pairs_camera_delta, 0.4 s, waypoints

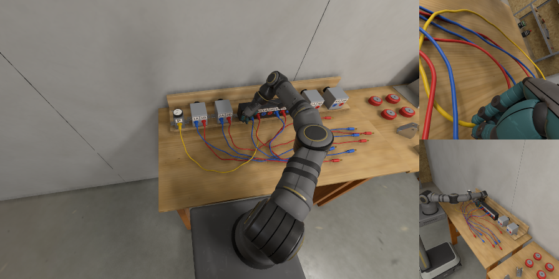R 175 -90 856, -3 41 91, -84 48 -24, 0, tips 15 35 104, 22 45 106, 7 46 106. Base. Head -9 55. Camera 1553, 0 -58 -82

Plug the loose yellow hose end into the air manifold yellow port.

position x=-1 y=+2 z=-2 rotation rx=+0.2 ry=+0.0 rz=+0.2 thumb thumb_x=-1 thumb_y=+0 thumb_z=-1 index index_x=-3 index_y=+1 index_z=-1 middle middle_x=-1 middle_y=+1 middle_z=-2 | base forward=+0 left=+0 turn_left=+0.0 | head pan=+0.1 tilt=+0.0
